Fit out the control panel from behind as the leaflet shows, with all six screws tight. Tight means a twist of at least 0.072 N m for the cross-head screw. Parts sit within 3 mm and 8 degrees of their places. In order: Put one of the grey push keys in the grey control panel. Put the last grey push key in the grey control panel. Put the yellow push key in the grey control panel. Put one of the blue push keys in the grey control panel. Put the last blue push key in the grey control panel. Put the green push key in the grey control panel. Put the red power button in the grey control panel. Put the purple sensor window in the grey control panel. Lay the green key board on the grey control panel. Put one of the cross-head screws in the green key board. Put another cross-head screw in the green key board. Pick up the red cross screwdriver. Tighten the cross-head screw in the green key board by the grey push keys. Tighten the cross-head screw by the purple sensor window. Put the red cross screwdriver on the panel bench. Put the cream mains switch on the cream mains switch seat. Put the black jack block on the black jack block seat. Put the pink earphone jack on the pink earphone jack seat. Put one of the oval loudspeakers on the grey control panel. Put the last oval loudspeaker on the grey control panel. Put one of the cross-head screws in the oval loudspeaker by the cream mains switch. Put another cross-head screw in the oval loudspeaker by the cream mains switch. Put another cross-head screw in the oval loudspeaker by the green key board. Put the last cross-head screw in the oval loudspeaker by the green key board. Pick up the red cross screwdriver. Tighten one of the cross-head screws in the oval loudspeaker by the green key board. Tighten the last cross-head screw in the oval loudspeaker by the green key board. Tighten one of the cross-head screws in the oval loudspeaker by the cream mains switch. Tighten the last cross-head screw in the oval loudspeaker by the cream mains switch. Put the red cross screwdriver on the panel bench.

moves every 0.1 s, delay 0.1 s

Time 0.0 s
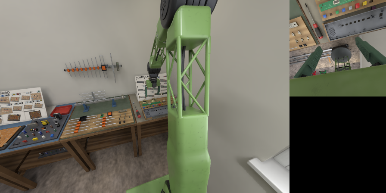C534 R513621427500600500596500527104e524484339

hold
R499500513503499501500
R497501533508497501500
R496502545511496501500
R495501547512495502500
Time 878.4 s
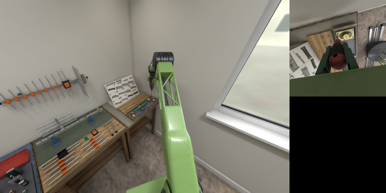C534 R520653515500600501586500449032e525543409

R500500501500461500500
R500500501500461500500
R500500500500461500500
R500500500500461500500
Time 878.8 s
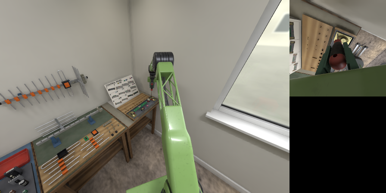C534 R520653515500600501600500507032e525543409

R500499500500460500500
R500499500500460500500
R500500500500461500500
R500500500500461500500
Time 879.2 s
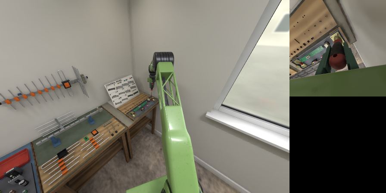C534 R520653515499600500578500563032e526543409

R500500500500461500500
R500499500500463500500
R498500500500477499500
hold
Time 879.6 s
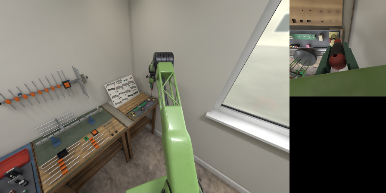C534 R519653515500600500538500593032e525543409

hold
hold
R502500500500500501500
hold
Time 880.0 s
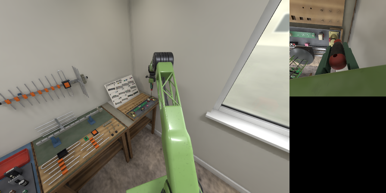C534 R519653515500600500537500593032e526543409

R500500500500500500500
hold
hold
hold
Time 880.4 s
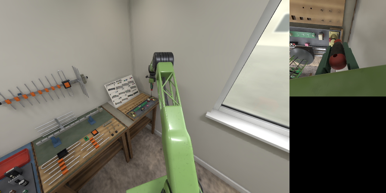C534 R519653515500600500537500593032e525543409

R500502500
R500503499
R500503500
R500501500
R500502500
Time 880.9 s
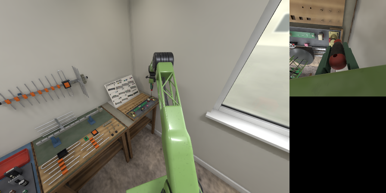C534 R519654515500600500537500593032e525543409

R500503500
hold
hold
R500502500
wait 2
R500503500
R500504500
hold
R500504500500502500500
R500504500500511500500
